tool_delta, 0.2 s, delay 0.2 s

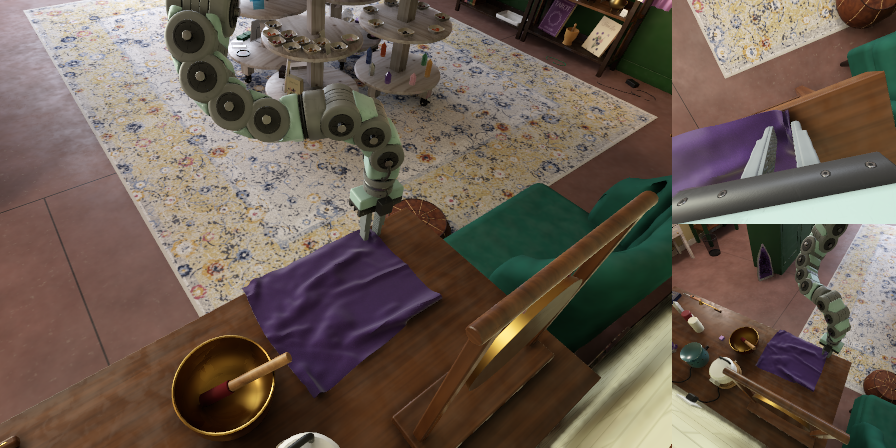R 120 755 672, 0 100 0, 88 0 47, 23. Base. Camera 775, 4 74 68, 100 -5 0

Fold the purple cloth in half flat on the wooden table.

R494500474500500508511
